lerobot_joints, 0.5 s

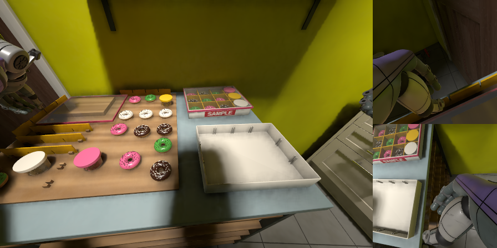R joints 140 84 -73 75 -62 111 -149, 411 -440 181, -41 68 -61, 81 -3 -59, 39, tips 15 20 124, 21 74 125, 4 74 125, -12 75 122. L joints 129 52 -79 56 46 -91 95, 656 536 66, 21 0 -98, 1 -100 0, 17, tips 15 -33 124, 21 -64 125, 4 -65 125, -12 -64 121. Torso joints 231. Base. Camera 222 -6 320, 76 -5 -65, -7 -100 0
{"right_j1.pos": 140.2, "right_j2.pos": 84.4, "right_j3.pos": -72.8, "right_j4.pos": 74.6, "right_j5.pos": -61.8, "right_j6.pos": 110.7, "right_j7.pos": -148.6, "right_grip.pos": 41, "right_thumb_x.pos": 14.7, "right_thumb_y.pos": 19.7, "right_thumb_z.pos": 124.4, "right_index_x.pos": 20.6, "right_index_y.pos": 73.8, "right_index_z.pos": 125.2, "right_middle_x.pos": 4.3, "right_middle_y.pos": 74.2, "right_middle_z.pos": 125.1, "right_ring_x.pos": -12.2, "right_ring_y.pos": 75.4, "right_ring_z.pos": 121.6, "left_j1.pos": 128.8, "left_j2.pos": 52.1, "left_j3.pos": -79.1, "left_j4.pos": 56.4, "left_j5.pos": 46.1, "left_j6.pos": -90.7, "left_j7.pos": 94.7, "left_grip.pos": 17, "left_thumb_x.pos": 15.3, "left_thumb_y.pos": -32.7, "left_thumb_z.pos": 123.8, "left_index_x.pos": 20.9, "left_index_y.pos": -63.9, "left_index_z.pos": 125.2, "left_middle_x.pos": 4.1, "left_middle_y.pos": -64.6, "left_middle_z.pos": 125.2, "left_ring_x.pos": -12.1, "left_ring_y.pos": -64.0, "left_ring_z.pos": 121.5, "t1.pos": 230.8, "forward.pos": 0.0, "left.pos": 0.0, "turn_left.pos": 0.0}

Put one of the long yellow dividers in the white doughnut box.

{"right_j1.pos": 140.2, "right_j2.pos": 84.4, "right_j3.pos": -72.8, "right_j4.pos": 74.6, "right_j5.pos": -61.8, "right_j6.pos": 110.7, "right_j7.pos": -148.6, "right_grip.pos": 41, "right_thumb_x.pos": 14.9, "right_thumb_y.pos": 19.7, "right_thumb_z.pos": 124.5, "right_index_x.pos": 20.5, "right_index_y.pos": 74.0, "right_index_z.pos": 125.2, "right_middle_x.pos": 4.3, "right_middle_y.pos": 74.1, "right_middle_z.pos": 125.3, "right_ring_x.pos": -12.2, "right_ring_y.pos": 75.4, "right_ring_z.pos": 121.6, "left_j1.pos": 127.1, "left_j2.pos": 52.1, "left_j3.pos": -78.9, "left_j4.pos": 56.5, "left_j5.pos": 45.9, "left_j6.pos": -89.6, "left_j7.pos": 95.7, "left_grip.pos": 13, "left_thumb_x.pos": 14.8, "left_thumb_y.pos": -32.2, "left_thumb_z.pos": 124.3, "left_index_x.pos": 20.9, "left_index_y.pos": -62.2, "left_index_z.pos": 125.8, "left_middle_x.pos": 4.1, "left_middle_y.pos": -61.7, "left_middle_z.pos": 125.8, "left_ring_x.pos": -12.1, "left_ring_y.pos": -62.4, "left_ring_z.pos": 121.5, "t1.pos": 230.8, "forward.pos": -0.2, "left.pos": 0.2, "turn_left.pos": 0.0}
